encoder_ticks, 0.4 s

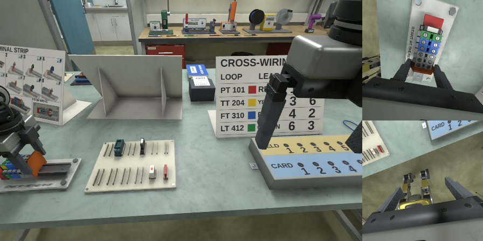R joints 100 42 -61 121 -62 115 -92, 306 -153 307, 0 0 -100, 0 -100 0, 110. L joints 94 72 -106 88 -88 78 -68, 439 444 70, 0 0 -100, 99 12 0, 57. Torso joints 429. Base. Camera 127 5 466, 80 5 -60, 6 -100 0
3190,2526,1354,3428,1337,3360,998,110,3121,2867,846,3046,1043,2939,1275,57,429,0,0,2048

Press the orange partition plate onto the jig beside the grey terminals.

3190,2526,1354,3429,1337,3359,998,110,3123,2867,847,3045,1044,2941,1274,70,429,0,0,2048
